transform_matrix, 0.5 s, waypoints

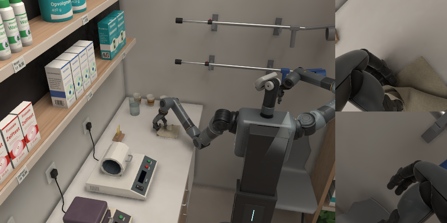R 519 -116 1183, 0 0 -100, 96 26 0, 60, tips 17 8 124, 27 85 124, 6 85 125, -13 40 67. L 369 633 938, 0 -35 -94, 2 -94 35, 28, tips 17 -24 123, 26 -69 125, 6 -69 125, -13 -40 66. Camera -1418 227 2238, 83 17 -54, 20 -98 0
right matrix: -0.263 0.965 0.003 0.519 0.965 0.263 0.001 -0.116 0.000 0.003 -1.000 1.183; gripper: 0.060; thumb: 0.017 0.008 0.124; index: 0.027 0.085 0.124; middle: 0.006 0.085 0.125; ring: -0.013 0.040 0.067
left matrix: 1.000 0.020 -0.003 0.369 0.018 -0.938 -0.346 0.633 -0.009 0.345 -0.938 0.938; gripper: 0.028; thumb: 0.017 -0.024 0.123; index: 0.026 -0.069 0.125; middle: 0.006 -0.069 0.125; ring: -0.013 -0.040 0.066

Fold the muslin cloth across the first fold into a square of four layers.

right matrix: -0.263 0.965 0.003 0.519 0.965 0.263 0.001 -0.117 0.000 0.003 -1.000 1.183; thumb: 0.017 0.009 0.124; middle: 0.006 0.084 0.125
left matrix: 1.000 0.020 -0.003 0.370 0.018 -0.938 -0.345 0.647 -0.009 0.345 -0.938 0.944; thumb: 0.017 -0.025 0.123; index: 0.025 -0.070 0.125
